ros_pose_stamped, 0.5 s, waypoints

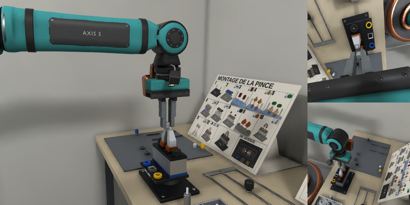R 604 -108 175, 0 0 -100, -98 18 0, 13. Camera 221 -653 364, 52 83 -19, 85 -53 -1
pose: {position: {x: 0.6037, y: -0.1084, z: 0.1752}, orientation: {x: 0.642, y: -0.767, z: -0.001, w: 0.001}}
gripper: {position: 0.0128}

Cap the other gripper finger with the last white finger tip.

pose: {position: {x: 0.6038, y: -0.1083, z: 0.1746}, orientation: {x: 0.642, y: -0.767, z: -0.002, w: -0.003}}
gripper: {position: 0.0278}
